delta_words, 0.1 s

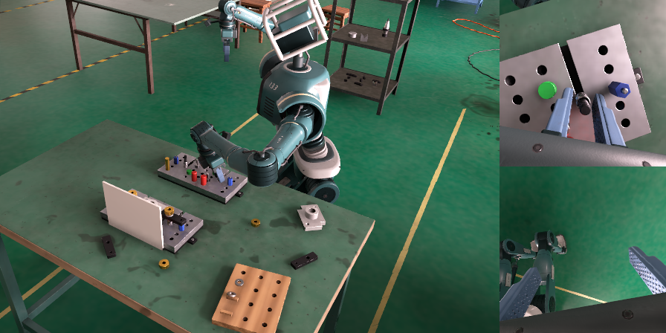R -67 737 1979, 0 100 0, -9 0 100, 110. L -58 954 1334, 28 95 16, 49 0 -87, 25. Base. Camera 1003, 3 56 83, 100 -5 0

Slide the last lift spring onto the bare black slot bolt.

L right 0 open 1 B500500500
